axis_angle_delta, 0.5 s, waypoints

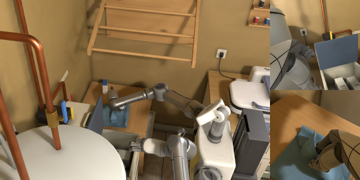R 688 -585 71, 48 -28 -83, -87 -27 -41, 2, tips 17 39 135, 26 58 136, 7 57 138, -11 51 132. L 389 166 555, 34 -40 -85, -94 -12 -32, 104, tips 9 10 133, 25 -112 135, 6 -113 135, -11 -113 131. Camera 330 1039 1595, 10 -77 -63, -99 -16 4

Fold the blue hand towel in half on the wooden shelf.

right position: 2.7 0.2 -1.4; rotation: -0.01 -0.95 0.31 5.0; gripper: 0.0; thumb: 0.2 1.6 -0.5; index: -0.2 -0.8 -0.3; middle: -0.1 -0.9 -0.4; ring: 0.0 0.0 0.0
left position: 0.0 0.0 0.0; rotation: -0.98 0.19 -0.05 0.1
